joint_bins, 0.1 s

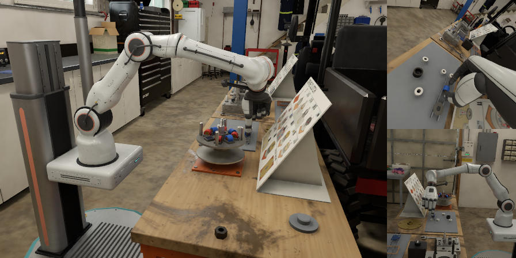R joints -3 31 73 13 92 -124, 666 173 41, 0 4 -100, 1 100 4, 13, tips 22 42 176, 22 91 178, 9 62 105, -14 57 94, -30 56 84. Torso joints 317. Base. Camera 718 -954 419, -23 91 -33, 97 25 1

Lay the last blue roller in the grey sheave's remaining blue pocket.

128 129 128 129 127 128 25 128 128 128 128 128 128 128 128 128 128 128 128 128 128 128 128 128 128 128
